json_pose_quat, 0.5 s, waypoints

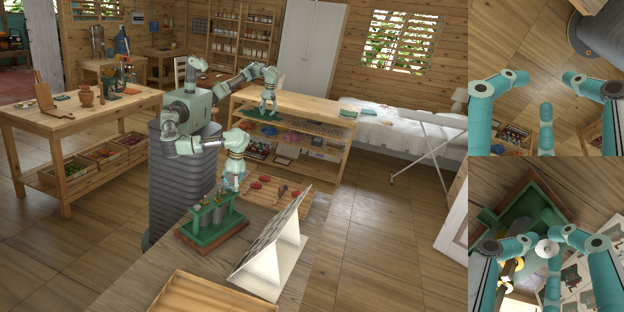R 509 -414 179, 0 0 -100, 100 2 0, 23, tips 0 -18 146, 20 0 145, -8 19 145. L 408 276 329, 0 0 -100, -39 -92 0, 46, tips 0 31 146, 27 -15 147, -27 -15 147. Base. Camera 931 -1540 910, -32 84 -43, 91 40 10
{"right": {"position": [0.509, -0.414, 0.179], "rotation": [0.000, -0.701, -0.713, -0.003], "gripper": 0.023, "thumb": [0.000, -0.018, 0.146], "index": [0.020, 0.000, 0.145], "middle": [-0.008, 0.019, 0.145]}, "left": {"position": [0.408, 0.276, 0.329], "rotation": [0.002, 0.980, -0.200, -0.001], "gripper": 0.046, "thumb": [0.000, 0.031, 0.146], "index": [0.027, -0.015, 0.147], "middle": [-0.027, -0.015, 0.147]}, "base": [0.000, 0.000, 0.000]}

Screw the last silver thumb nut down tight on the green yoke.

{"right": {"position": [0.510, -0.416, 0.180], "rotation": [-0.002, -0.725, -0.688, -0.003], "gripper": 0.005, "thumb": [0.001, -0.006, 0.140], "index": [0.000, 0.004, 0.139], "middle": [-0.001, -0.006, 0.136]}, "left": {"position": [0.409, 0.277, 0.329], "index": [0.027, -0.016, 0.146]}}
